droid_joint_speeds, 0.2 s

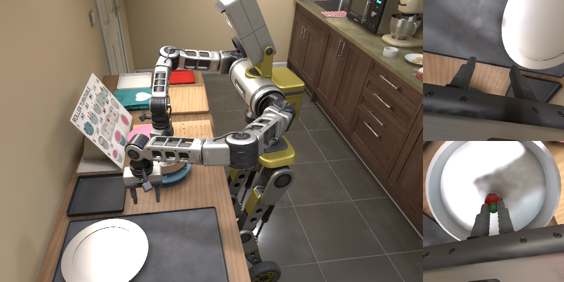R joints 99 10 -106 89 -80 76 -73, 428 13 119, 0 0 -100, -51 -86 0, 15. L joints 106 47 -112 79 -78 82 -69, 522 302 164, 1 0 -100, 99 -15 1, 60. Torso joints 444. Base. Camera 506 1025 921, -21 -77 -60, -96 26 0

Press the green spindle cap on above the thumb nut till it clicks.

[-0.01, 0.00, -0.01, 0.00, -0.01, -0.01, 0.00, 1.00, 0.00, 0.00, 0.00, 0.00, 0.00, 0.00, 0.00, 0.46, 0.000, 0.000, 0.000, 0.00]
